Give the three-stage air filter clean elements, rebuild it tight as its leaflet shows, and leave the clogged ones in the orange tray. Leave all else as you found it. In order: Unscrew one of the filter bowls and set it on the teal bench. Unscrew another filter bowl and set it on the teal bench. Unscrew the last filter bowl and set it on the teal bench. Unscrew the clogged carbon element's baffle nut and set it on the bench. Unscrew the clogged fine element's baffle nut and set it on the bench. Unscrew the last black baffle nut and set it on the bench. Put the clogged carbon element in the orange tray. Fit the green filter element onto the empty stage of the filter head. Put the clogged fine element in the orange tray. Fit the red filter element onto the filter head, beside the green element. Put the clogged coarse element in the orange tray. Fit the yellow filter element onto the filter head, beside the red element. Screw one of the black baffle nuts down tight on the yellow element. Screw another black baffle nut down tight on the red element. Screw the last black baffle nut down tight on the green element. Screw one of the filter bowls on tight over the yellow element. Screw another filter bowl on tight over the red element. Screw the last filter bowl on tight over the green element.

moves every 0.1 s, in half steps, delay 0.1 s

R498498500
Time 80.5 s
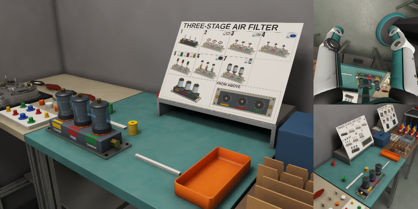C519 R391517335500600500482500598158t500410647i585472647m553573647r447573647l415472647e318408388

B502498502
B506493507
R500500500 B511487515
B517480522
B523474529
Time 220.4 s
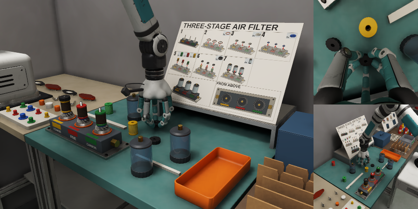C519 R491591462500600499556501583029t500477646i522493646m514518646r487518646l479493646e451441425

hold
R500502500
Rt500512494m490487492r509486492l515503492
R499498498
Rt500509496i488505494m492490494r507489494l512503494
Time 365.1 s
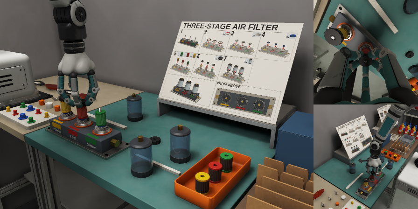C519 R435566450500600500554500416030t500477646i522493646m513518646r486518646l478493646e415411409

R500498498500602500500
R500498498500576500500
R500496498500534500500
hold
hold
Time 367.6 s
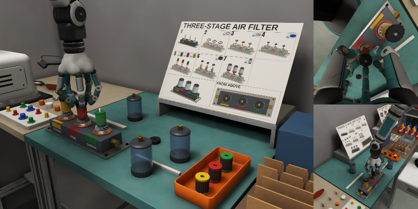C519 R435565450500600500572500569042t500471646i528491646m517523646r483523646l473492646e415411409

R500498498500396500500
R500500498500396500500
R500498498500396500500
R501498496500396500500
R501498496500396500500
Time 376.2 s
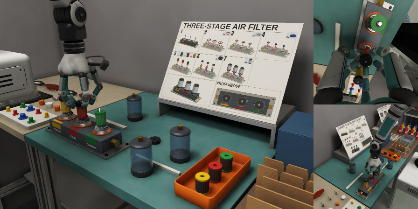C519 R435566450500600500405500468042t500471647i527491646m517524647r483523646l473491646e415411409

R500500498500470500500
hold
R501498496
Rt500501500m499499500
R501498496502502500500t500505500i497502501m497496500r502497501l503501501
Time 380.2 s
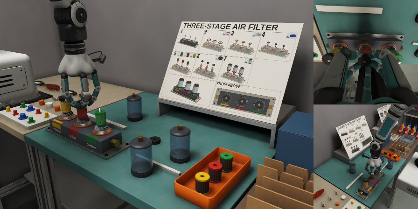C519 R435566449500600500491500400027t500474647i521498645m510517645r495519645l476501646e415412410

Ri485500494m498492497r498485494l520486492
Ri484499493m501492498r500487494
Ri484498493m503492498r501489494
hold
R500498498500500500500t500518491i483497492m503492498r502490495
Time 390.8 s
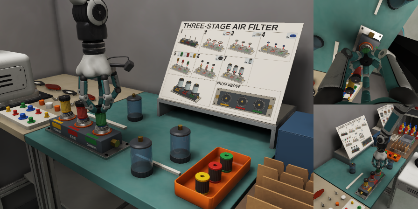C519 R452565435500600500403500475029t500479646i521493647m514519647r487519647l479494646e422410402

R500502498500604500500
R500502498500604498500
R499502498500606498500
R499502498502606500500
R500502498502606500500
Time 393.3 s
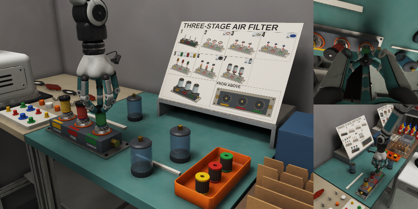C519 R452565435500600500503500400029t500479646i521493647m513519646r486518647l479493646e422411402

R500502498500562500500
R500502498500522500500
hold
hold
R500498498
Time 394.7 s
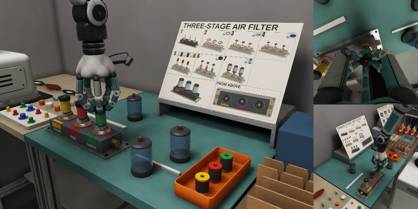C519 R452565435500600500459500409032t500477647i522493647m514520647r485520648l477492646e422411402

R499500496500490500500t500498500i502499500m501501500r499501500l498499500
R499500496500458500500t500495500i505498500m503504500r497504499l495498500
R500500498500420500500t500494500m503503500
R500498498500402500500t500496500m502502500r499502500
R500498498500396500500t500499500l499500500
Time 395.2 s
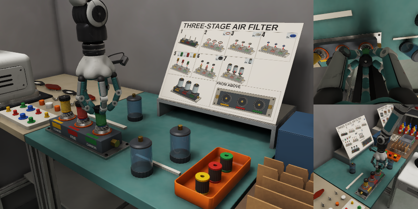C519 R452565435500600500492500400041t500472647i526492647m516523647r483523647l473491646e423411402

R499498498500396500500
R499500498500396500500
R500500498500394500500
R501498496500394500500
R501498496500396500500
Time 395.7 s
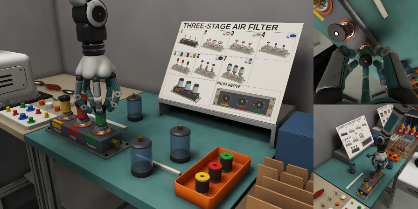C519 R452565435500600500579500439042t500471647i528491647m517524647r483524647l472491646e423411403

R500498498500396500500
R500500498500396500500
R500500498500396500500
R499498498500396500500
R499498498500396500500
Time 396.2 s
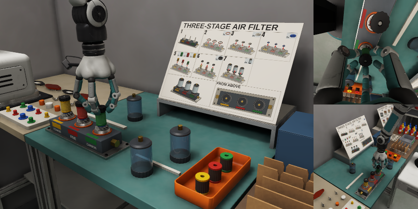C519 R452565435500600500594500533042t500471647i528491647m517524647r483524647l472491646e423411402

R500498498500396500500
R501500496500396500500
R501500496500396500500
R499498498500396500500
R500498498500394500500
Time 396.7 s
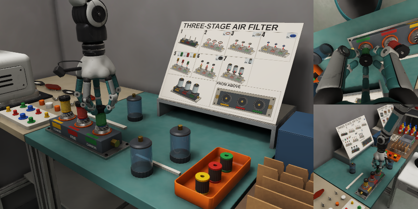C519 R452565435500600500524500597042t500471647i528491647m517524647r483524647l472491646e423411402

R500498498498394500500
R500498498498396500500
R499498498500396500500
R500500498500396500500
R500500498500396500500
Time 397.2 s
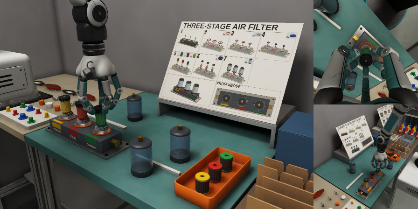C519 R452565435500600500431500573042t500471647i528491647m517524647r483524647l472491646e422411402

R500498498500396500500
R500498498500396500500
R499498498502416500500
R499498498502456500500
hold
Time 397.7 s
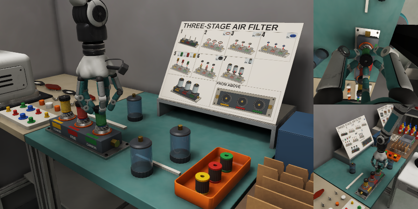C519 R452565435500600500401500488042t500471647i528491647m517524647r483524647l472491646e423411402

R501500496
hold
R500498498500502500500t500503500i496501500m498497500r503497500l502501501
R500498498500506500500t500505500i494502500m497495500r504495500l506502501
R500498498500508500500t500505500m497495500l506502500
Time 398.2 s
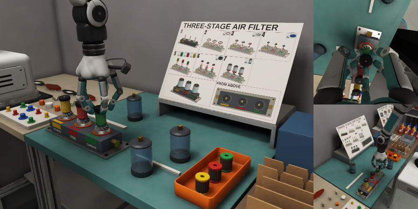C519 R452565435500600500401500484039t500473647i526492647m516522647r484522647l473491647e423411402

R499500498500510500500t500505500i494502500m496495500r504495500l506502500
R500500498500516500500t500501500i498501499m498498499r501497499l502501499
R500498498500528500500t500505497i491503495m495493495r505492495l508503496
R500500498500548500500t500510494i485505491m491488491r509487491l514504492
R500500498500576500500t500513493i481507490m488485490r511483489l518505490
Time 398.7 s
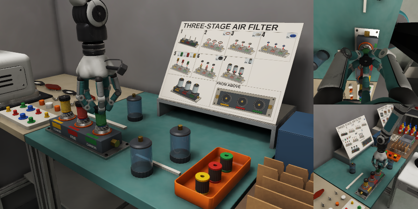C519 R452565435500600500400500503031t500477646i522492647m514519647r487519647l478493647e423411402

R500498498500596500500i483507490
R500496498500602500500
R500496498500602500500l517504491
R500498498500604500500
R500496498500604500500
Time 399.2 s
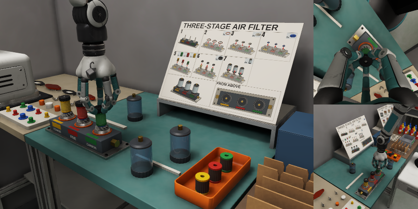C519 R452566435500600500441500581029t500478646i521493646m514518646r487519646l479493646e423411403

R500496498500604500500
R500498498500604498500
R500496498500602498500
R500496498502602500500
R500498498502604500500
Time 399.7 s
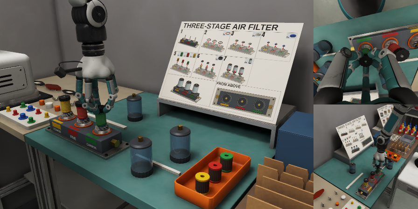C519 R452566435500600500534500594029t500477646i521493646m514518646r487518646l479493646e423411403

R500496498500604500500
R500496498500602500500
R500498498502602500500
R500498498502604500500
R500496498500604500500
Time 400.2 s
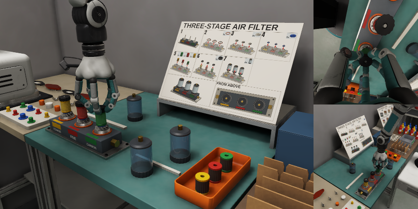C519 R452566435500600500597500524029t500477646i521493646m514518646r487518646l479493646e423411403

R500496498500604500500
R500498498500604500500i484508491m488487492r509484491l518503491
R500498498500602500500
R500496498500602500500
R500498498502604500500
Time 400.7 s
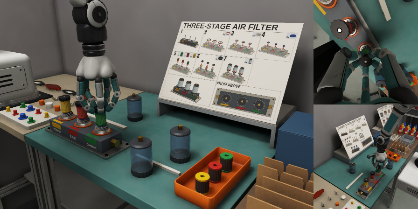C519 R452566435500600500574500432029t500477646i521493646m513518646r486518647l479492646e423411403

R500498498502604499500
R500498498500604500500
R500498498500602500500m490486491r511485490l518505490
R500498498500602500500
R500498498500584500500
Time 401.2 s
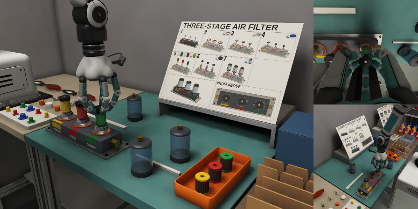C519 R452566435500600500485500401029t500478646i521493646m513518646r486518647l479492646e423411403

R500498498500544500500
hold
hold
R500498498500496500500t500509496i487505493m492489493r509487493l514504493
Rt500504499i495502498m497496498r503495498l506502498
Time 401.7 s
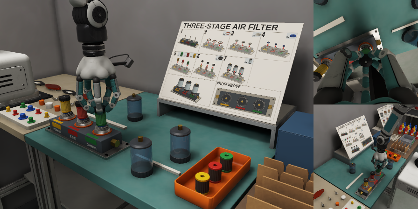C519 R452566435500600500457500410029t500478646i521493646m513518646r486518647l479493646e423411403

R500498498500494500500t500499500i501500500m501500500r500501500l499500500
R500498498502494499500
R500498498502494499500t500499499m500500499r500500499
R500498498500486500500i500500499m500500499r500500499l500500499
R500498498500450500500t500497500i502499500m501501500r499502500l498499500
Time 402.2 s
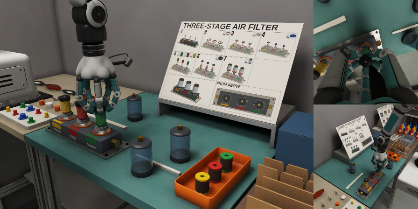C519 R452566435500600500462500407034t500476646i523493647m514520647r485520647l477492647e423411402

R499498496500414500500t500497500i504498500m503502500r498503500l497499500
R499498496500400500500m503502500l496499500
R500500498500396500500m502502500l498500500
R500500498500394500500t500499501l499500500
R499498498500396500500
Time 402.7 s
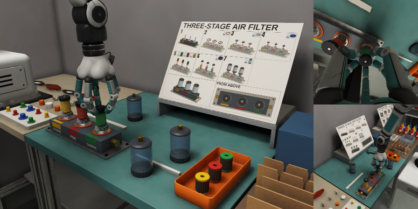C519 R452566435500600500544500410040t500473646i527491646m517523647r483523647l473491646e423411403

R499498498500396500500t500499501
R501498496500396500500t500499500l499500500
R501500496500396500500
R500500498500396500500
R500498498500396500500
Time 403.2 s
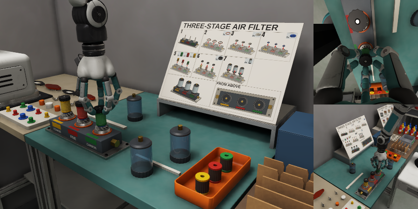C519 R452566435500600500599500487042t500471647i527491646m517523647r483523647l472491646e423411402

R500498498500394500500
R499498498500394500500
R499498498500396500500
R500498498500396500500
R500500498500396500500
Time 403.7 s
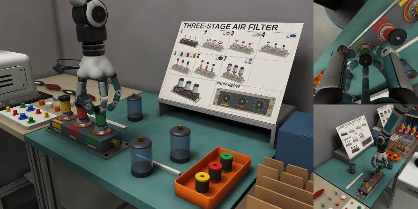C519 R452565435500600500564500577042t500471647i527491646m517523647r483523647l472491646e423411402

R500500498500396500500
R500498498500396500500
R501498496500396498500
R501498496500396498500
R499498498500396500500
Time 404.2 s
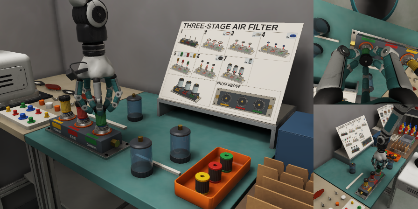C519 R452566435500600500471500596042t500471647i527491646m517523647r483523647l472491646e423411402

R499498498500394500500
R500500498500394500500
R500500498500396500500
R500498498500396500500
R500498498500396500500
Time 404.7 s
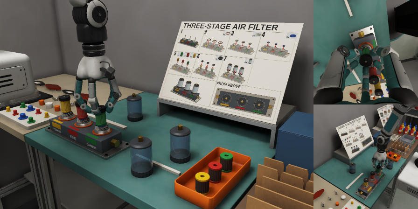C519 R452566435500600500404500527042t500471647i527491646m517523647r483523647l472491646e423411403

R500498498500424500500
R499500498500466498500
hold
R501498496500500500500
R501498496
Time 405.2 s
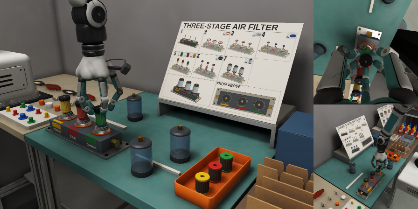C519 R452566435500600500402500483042t500471647i527491646m517523647r483523647l472491646e423411403

Rm499500500r501499500
R499498498500502500500t500504500i497501500m497497500r503497500l503501500
R500498498500506500500t500505500i496501500m497496500r504496500l507502500
R500498498500508500500t500505500i496501500m497496500r503495500l504501500
R500500498500510500500t500505500i495501500m497495500r502497500l505501500
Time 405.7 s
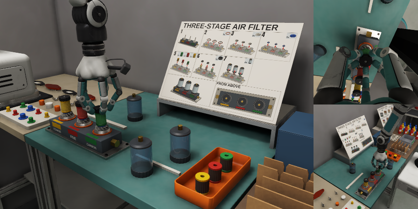C519 R452566435500600500401500486035t500475647i525492647m515521647r485521647l476492647e423411403

R500500498502518500500t500501500i495501500m500499500r500499499l501500500
R500500498502530500500t500503498i497501498m497496497r503495497l504501498
R500500498500554500500t500508496i490504495m492491494r508488494l511503495
R500500498500582500500t500512494i485506491m488486491r511484491l516505491
R500498498500598500500t500510495i488506493m490489493r509486492l514504493
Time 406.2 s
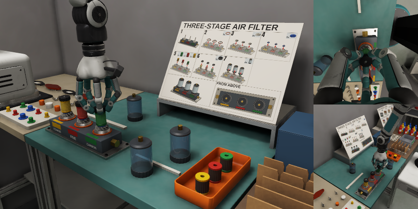C519 R452566435500600500402500520031t500477646i522492646m515519646r487520647l478493646e423411403

R500498498500604500500t500510495i486506493m488488492r509485492l514504493
R500498498500604500500t500511495i485507492m487487491r510484491l516504492
R500498498500602500500t500512494i484507491m487486490r511483490l517505491
R500498498500602500500
R500498498500604500500i484508491r510483490
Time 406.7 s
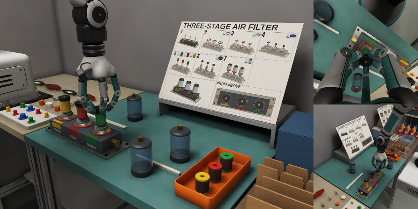C519 R452566435500600500461500592030t500477646i522492646m514518646r487519647l478493646e423411403

R500498498500604500500
R500498498500604500500
R500498498500604500500
R500498498502602500500
R500498498502602499500
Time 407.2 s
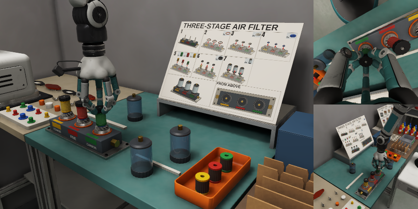C519 R452566435500600500556500583030t500477646i522492646m514518646r487519647l478493646e423411403

R500498498500604500500
R500498498500604500500
R500498498500604500500m486487491l517504491
R500498498500602500500
R500498498500602500500
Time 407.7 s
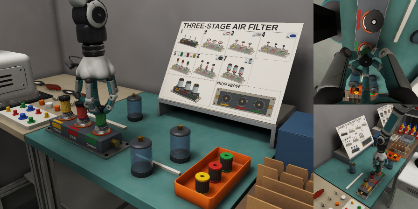C519 R452566435500600500600500500030t500477646i522492646m514518646r487519647l478493646e423411403

R500498498502604500500
R501498496502604500500
R501498496500604500500
R500498498500604500500
R500498498500602500500
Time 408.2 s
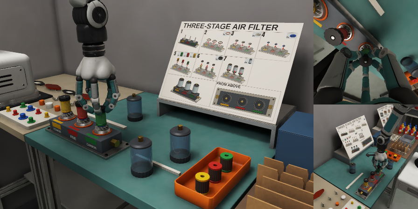C519 R452566435500600500555500417030t500477646i522493646m514518646r486519647l478492646e423411403

R500498498500602500500
R500498498500604500500
R500498498500604500500
R500498498500576498500
R500498498500534498500
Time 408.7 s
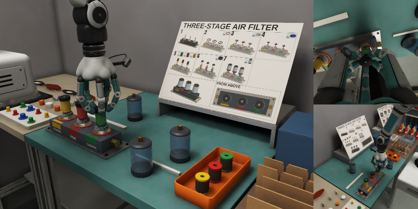C519 R452566435500600500464500407030t500477646i522493646m513519646r486519647l478492646e423411403

hold
Ri485508491r511484490l516506491
Rm488487492r510485491l516506492
R500498498500498500500t500506497i493504496m494494496r505492496l508503496
R500498498500496500500t500499500i500499500m500499500r500499500l500499500
R500498498500494500500m500500499r499500500
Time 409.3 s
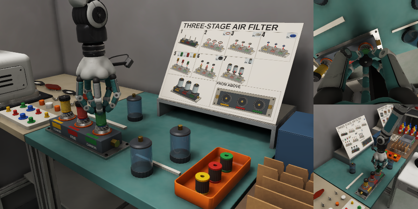C519 R452566435500600500457500410031t500477646i522493646m514519647r486519647l478493646e423411403

R500498498502494500500t500499500i501500500m500500499l500499500
R500500498502494500500m500500499r500500499l500500499
R499500498500492500500t500499500i501500500m501501500r500501500l499500500
R499498498500466500500t500496500i503499500m502502500r499503500l497499500
R501498496500428500500i503498500m502503500r499503500l497499500
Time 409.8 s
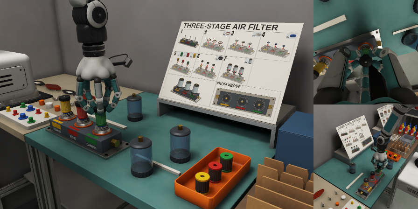C519 R452566435500600500466500406036t500475646i524492646m515521647r484521647l476491646e423411403

R501498496500404500500t500498500
R500498498500396500500i501499500m501501500r499501500
R499498498500394500500i501500500l499500500
R499500498500396500500t500499500
R500500498500396500500
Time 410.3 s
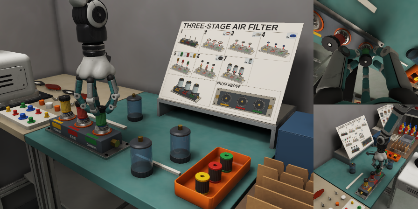C519 R452566435500600500554500416041t500472646i527491646m517523646r483523647l473491646e423411403

R500498498500394500500
R500498498500394500500
R501498496500396500500
R501498496500396500500
R499498498500396500500
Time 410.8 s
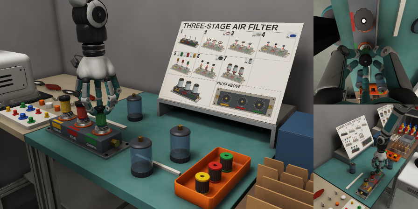C519 R452566435500600500600500500042t500471646i527491646m517523646r483523647l473491646e423411403

R499498498500396500500
R500498498500394500500
R500500498500394500500
R500500498500396500500
R500498498500396500500
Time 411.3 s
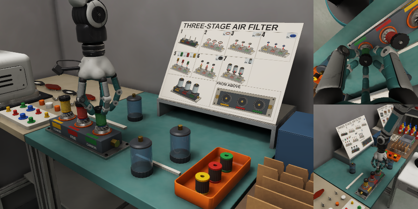C519 R452566435500600500554500584042t500471646i527491646m517523646r483523647l473491646e423411403

R500498498500394500500
R499498498500394500500
R499498496500396500500
R501498496500396500500
R500498498500396500500
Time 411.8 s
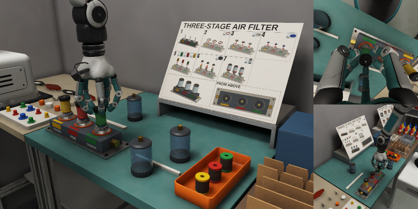C519 R452566435500600500458500591042t500471646i527491646m517523646r483523647l473491646e423411402

R500498498500396498500
R500498498500394498500
R499500498500394500500
R499500498500396500500
R500498498500396500500
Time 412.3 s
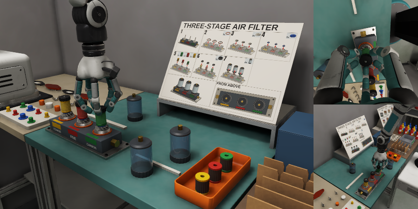C519 R452566435500600500401500514042t500471646i527491646m517523646r483523647l473491646e423411403

R500498498500412500500
R500498498500452500500
hold
hold
R500498498500504500500m499500500r501498499
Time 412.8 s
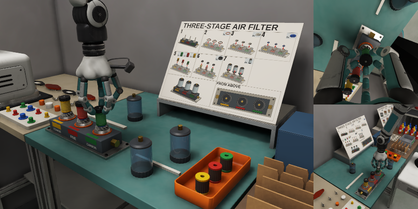C519 R452566435500600500407500463042t500471646i527491646m517523646r483523647l473491646e423411403

R500498498500508500500t500504500i496501500m497497500r503495499l504502500
R500500498500510500500t500507500i496502500m497496500
R499500496500512500500t500504500i496502500m497496500r503496500l504502500
R499498496500522498500t500505500i496502500m497496500r501499500l504501500
R500498498500538498500t500499500i496501500m497496500r500501500l504501500
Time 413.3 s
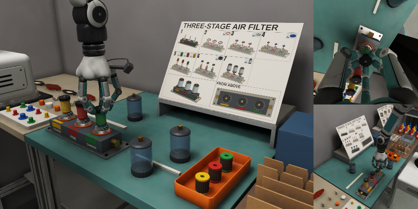C519 R452566435500600500404500472033t500476647i523493646m514520647r486519647l476493646e423411403

R500500498502564500500t500501499i499500499m499499499r501498499l501500499
R500500498502588500500t500505497i493502496m495493496r505492496l507502496
R500500498500600500500t500511495i487505493m491488492r509487493l514504493
R500498498500602500500t500513494i483506491m488485490r511484490l518505491
R500498498500602500500
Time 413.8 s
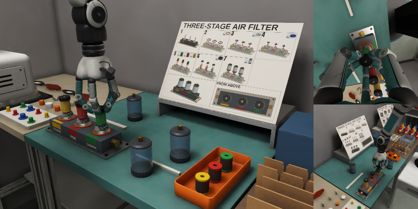C519 R452566435500600500410500544029t500477646i522493646m514518646r487519646l478493646e423411403

R500498498500602500500r510485491
R500498498500602500500
R500498498502604500500
R500498498502604500500
R500498498500602500500
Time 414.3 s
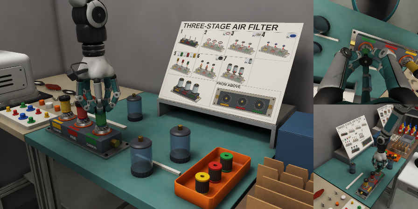C519 R452566435500600500486500599029t500478646i521493646m514518646r487518646l479493646e423411403

R500498498500602500500
R500498498500602500500
R500498498502602500500
R500498498502602500500
R500498498500602500500
